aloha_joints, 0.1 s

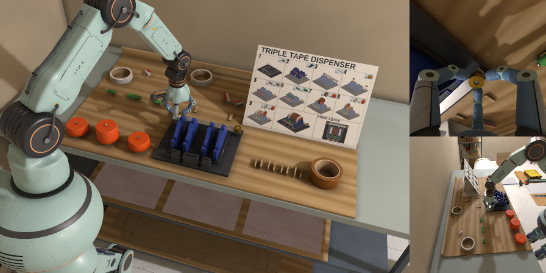R joints 23 39 99 5 35 -41, 458 -205 42, 0 0 -100, 97 25 0, 32, tips 0 -24 132, 20 12 132, -21 12 132. Torso joints 280. Base. Camera -607 -635 1035, 69 21 -69, 32 -95 3
[0.400, 0.686, 1.732, 0.086, 0.603, -0.723, 0.23, 0.000, -0.024, 0.132, 0.020, 0.012, 0.132, -0.021, 0.012, 0.132, 0.280, 0.000, 0.000, 0.000]

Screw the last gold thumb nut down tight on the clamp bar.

[0.400, 0.686, 1.733, 0.086, 0.602, -0.762, 0.23, 0.000, -0.025, 0.132, 0.021, 0.012, 0.132, -0.020, 0.012, 0.132, 0.280, 0.000, 0.000, 0.000]
